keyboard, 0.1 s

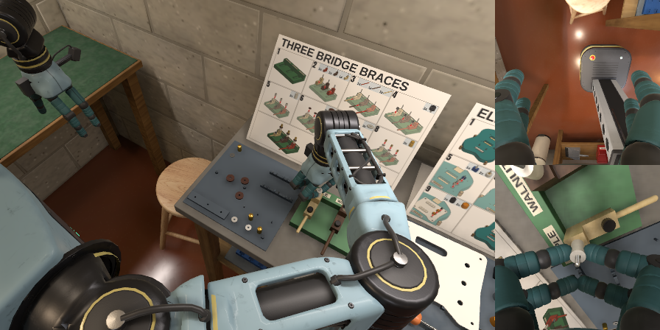R 177 646 397, 0 100 -1, -85 0 -53, 8, tips 19 -11 109, 19 12 109, -19 6 108, -19 -6 108. L -392 506 500, 0 100 0, 86 0 -52, 112, tips 19 66 131, 19 -66 131, -19 -66 131, -19 66 131. Base. Camera 1553, 2 81 59, 100 -2 0

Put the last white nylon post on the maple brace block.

R> x8
